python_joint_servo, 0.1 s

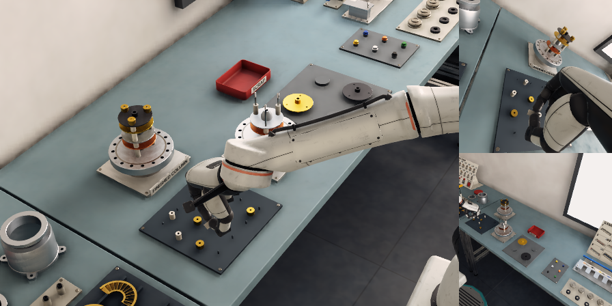R joints -31 2 107 -57 69 58, 570 183 54, -1 -2 -100, 87 -49 0, 0, tips 25 52 154, 26 79 156, 10 63 96, -14 58 85, -31 57 78. Torso joints 335. Base. Camera 3 968 1079, 41 -63 -66, -86 -51 -5
arm.servo_j([-0.544, 0.030, 1.868, -1.002, 1.199, 1.020])
arm.gripper.move(0.000)
arm.move_thumb(0.025, 0.052, 0.154)
arm.move_index(0.026, 0.079, 0.156)
arm.move_middle(0.010, 0.063, 0.096)
arm.move_ring(-0.014, 0.058, 0.085)
arm.move_little(-0.031, 0.057, 0.078)
torso.move(0.335)
base.move(0.000, 0.000, 0.000)

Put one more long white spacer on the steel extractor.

arm.servo_j([-0.572, 0.093, 1.783, -1.073, 1.328, 0.860])
arm.move_thumb(0.025, 0.054, 0.153)
arm.move_index(0.026, 0.076, 0.155)
arm.move_middle(0.009, 0.063, 0.096)
arm.move_little(-0.030, 0.057, 0.078)
